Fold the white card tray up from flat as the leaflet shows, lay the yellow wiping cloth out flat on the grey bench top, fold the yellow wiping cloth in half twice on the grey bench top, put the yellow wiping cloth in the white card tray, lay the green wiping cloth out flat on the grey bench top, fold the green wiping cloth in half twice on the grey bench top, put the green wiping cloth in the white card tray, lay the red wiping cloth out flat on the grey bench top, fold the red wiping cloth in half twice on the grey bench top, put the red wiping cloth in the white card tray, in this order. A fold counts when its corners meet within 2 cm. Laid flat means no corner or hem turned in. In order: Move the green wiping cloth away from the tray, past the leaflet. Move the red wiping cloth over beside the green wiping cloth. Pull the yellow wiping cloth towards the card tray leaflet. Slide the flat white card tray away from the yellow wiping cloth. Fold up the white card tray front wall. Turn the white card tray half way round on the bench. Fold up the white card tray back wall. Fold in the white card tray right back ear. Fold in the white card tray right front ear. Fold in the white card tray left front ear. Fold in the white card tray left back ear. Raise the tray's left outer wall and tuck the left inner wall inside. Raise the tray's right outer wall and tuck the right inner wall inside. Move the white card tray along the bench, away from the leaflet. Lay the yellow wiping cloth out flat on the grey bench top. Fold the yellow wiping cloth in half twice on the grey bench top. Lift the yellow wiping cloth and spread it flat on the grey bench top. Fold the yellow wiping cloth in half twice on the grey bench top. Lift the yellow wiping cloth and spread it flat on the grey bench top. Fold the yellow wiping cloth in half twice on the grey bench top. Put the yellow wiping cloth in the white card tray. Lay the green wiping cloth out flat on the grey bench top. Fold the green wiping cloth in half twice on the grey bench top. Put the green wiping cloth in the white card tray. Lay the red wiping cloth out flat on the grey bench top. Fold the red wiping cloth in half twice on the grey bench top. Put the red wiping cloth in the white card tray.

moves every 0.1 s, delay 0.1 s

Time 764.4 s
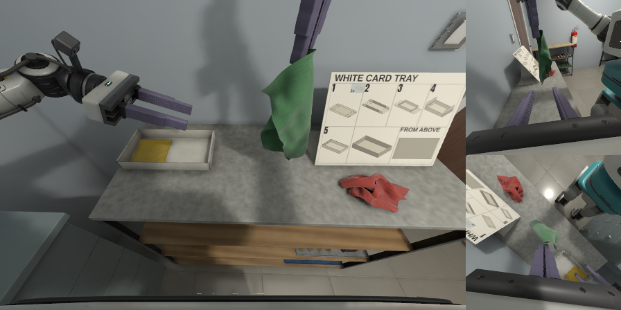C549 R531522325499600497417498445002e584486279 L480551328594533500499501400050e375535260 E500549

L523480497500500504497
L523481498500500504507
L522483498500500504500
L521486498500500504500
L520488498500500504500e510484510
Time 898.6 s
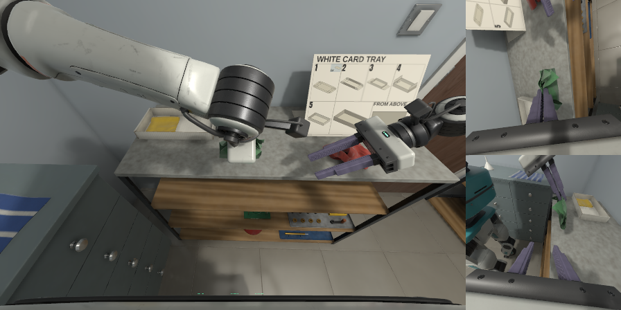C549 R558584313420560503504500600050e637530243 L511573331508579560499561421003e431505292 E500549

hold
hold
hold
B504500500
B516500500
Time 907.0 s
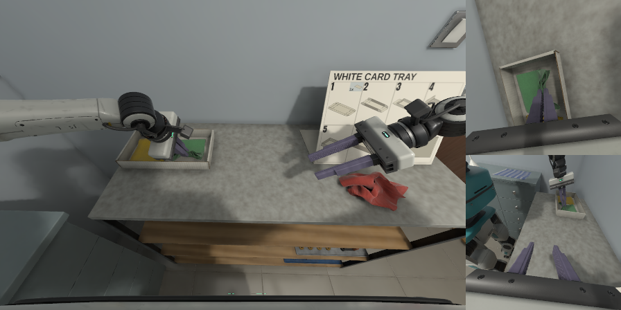C549 R558584313420560503504500600050e637530243 L462607347511590542493543410003e389529278 E500549

L500501499502500500500
hold
hold
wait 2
L501500500
hold
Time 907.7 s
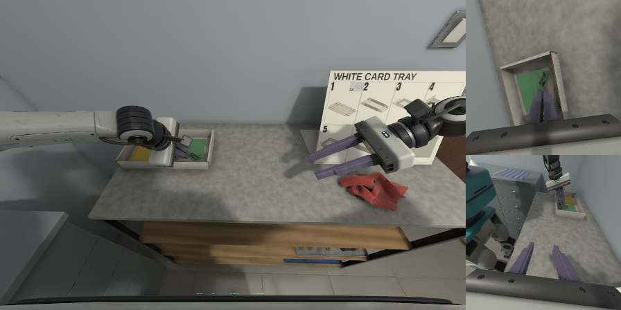C549 R558584313420560503504500600050e637530243 L462608346511588547493548412003e388531277 E500549

L500500499
hold
L500500500
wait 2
L500500500500500500514
L500499500500500500507
hold
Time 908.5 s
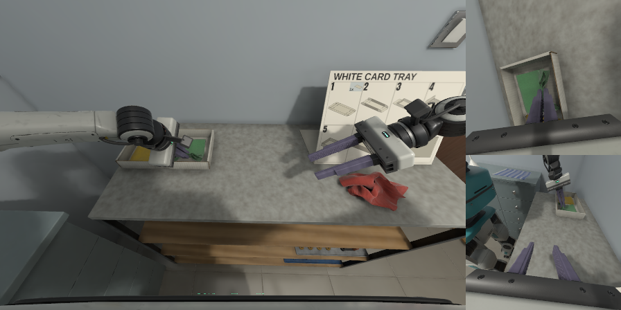C549 R558584313420560503504500600050e637530243 L462608346511588547493548412003e388531277 E500549

hold
L500499500500500500504
L500498500
L500496499
L499494497499500500500
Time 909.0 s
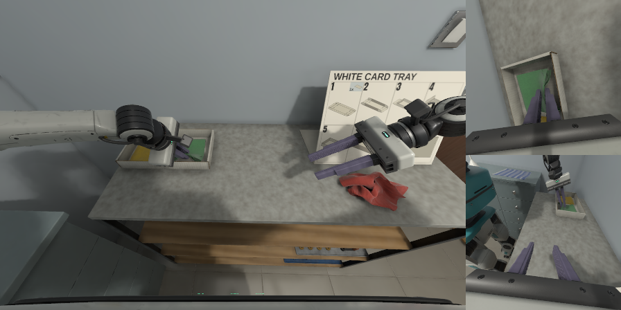C549 R558584313420560503504500600050e637530243 L462607346511588547493548412010e388530277 E500549

L499491496498500500516
L499488496497500500500
L500487495497500500500
L501486495496500501500e501489500
L501486494495500501500
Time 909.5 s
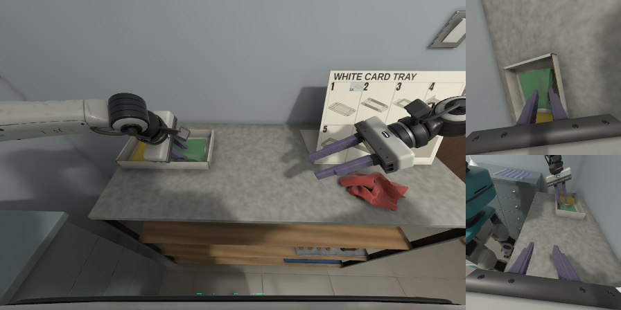C549 R558584313420560503504500600050e637530243 L462602344511589544493545411026e387528276 E500549

L501486494495500501500
L500485494496500500504
L500484493496500500500
L500482493495500501507
L500481492493500501500
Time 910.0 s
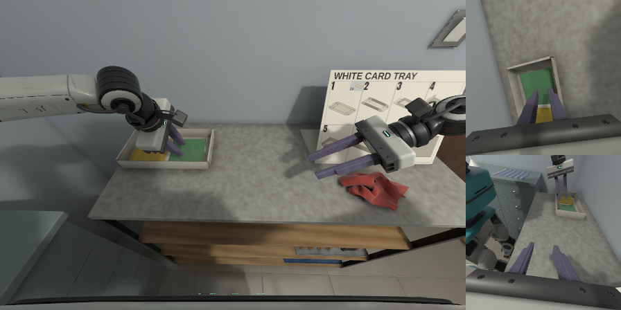C549 R558583313420560503504500600050e637530243 L462593340511593536492537407026e388522276 E500549

L500479490492500501507
L499476489492500501500
L499475488492500501504e504485500
L500473488492500500500
L501478490494500500500
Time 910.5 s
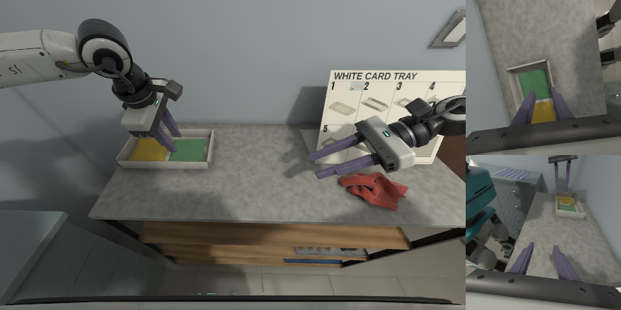C549 R558584313420560503504500600050e637530243 L462582335509597523492524403040e390516276 E500549

L501489495
hold
hold
hold
hold
R509496498502500496500
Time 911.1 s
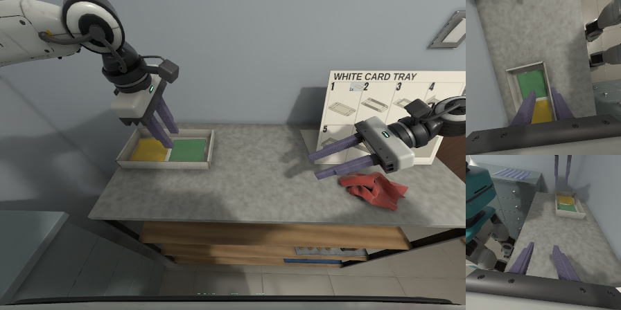C549 R558584313420560503504500600050e637530243 L462576332509598518492519402040e391514276 E500549

R519491497505499493500
R523490496506499492500 L500500499
R523492495506499491500
R523493496506499491500
R523493495505499492500
